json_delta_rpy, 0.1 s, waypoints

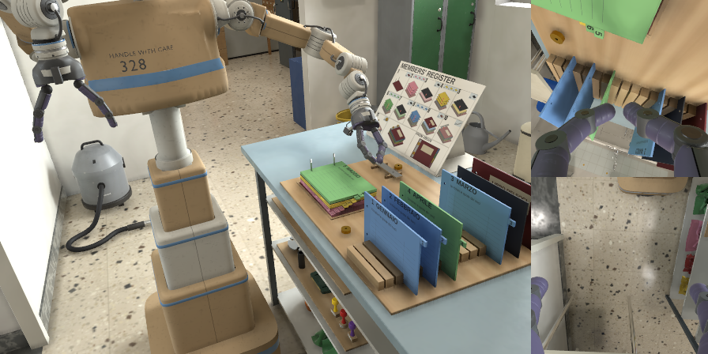R 470 -216 394, 0 0 -100, 0 100 0, 126, tips 0 -74 146, 0 74 147. L 474 503 144, 72 -12 -68, -16 93 -34, 7, tips 0 12 146, 0 -12 147. Base. Camera 1416 -104 679, -85 26 -46, 34 94 -10

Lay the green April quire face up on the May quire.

{"right": {"position": {"x": -0.2, "y": 0.3, "z": 0.1}, "rotation": {"roll": 0.1, "pitch": 0.0, "yaw": 0.0}}, "left": {"position": {"x": 38.6, "y": -21.5, "z": -41.8}, "rotation": {"roll": 15.3, "pitch": -2.6, "yaw": -8.0}, "thumb": {"thumb_x": 0.0, "thumb_y": -1.8, "thumb_z": -0.7}, "index": {"index_x": 0.0, "index_y": 1.0, "index_z": -0.2}}, "base": {"forward": -0.7, "left": 0.1, "turn_left": 0.0}}
